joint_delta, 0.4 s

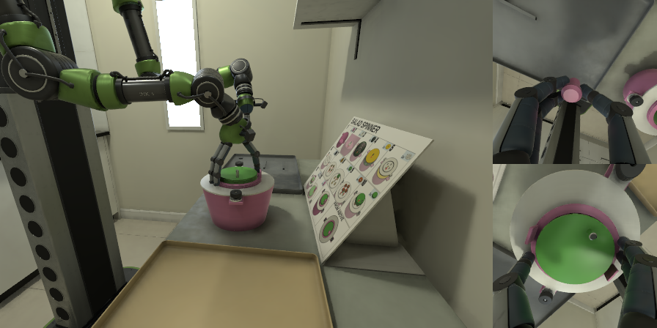R joints -20 10 82 20 -57 144, 558 -23 130, 2 -3 -100, -66 -75 1, 123, tips 0 -71 145, 12 70 147, -12 70 147. L joints 9 5 99 34 -92 111, 511 239 189, -3 7 -100, 43 -90 -8, 12, tips 0 14 145, 12 -16 146, -12 -14 147. Torso joints 800. Base. Camera 727 -580 336, -24 93 -29, 97 25 -1

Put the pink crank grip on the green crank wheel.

R501502504499493502477t500512504i500490503m500490503 L500501499500501500488t500493497i500506498m500507498 B500500500
